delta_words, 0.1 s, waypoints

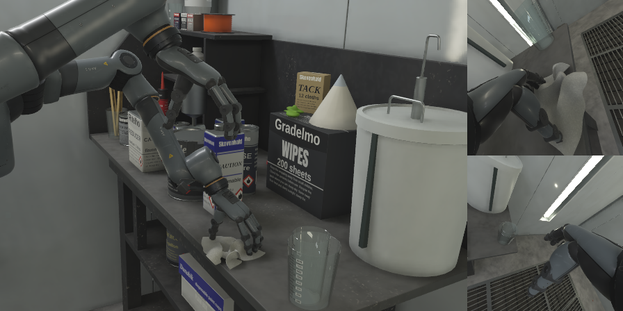R -50 196 796, 0 100 0, 96 0 -27, 96, tips 17 -13 122, 29 106 124, 6 107 125, -18 107 121. L 15 585 1115, 2 100 0, -83 2 56, 96, tips 16 15 120, 29 -108 122, 6 -109 123, -18 -109 120. Camera 598, 1 30 95, 100 -3 0

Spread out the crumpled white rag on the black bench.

R right 3 down 1 tipaway 0 L left 11 down 8 near 22 cw 18 tipleft 1t502500500i500499499m500501502r500499499
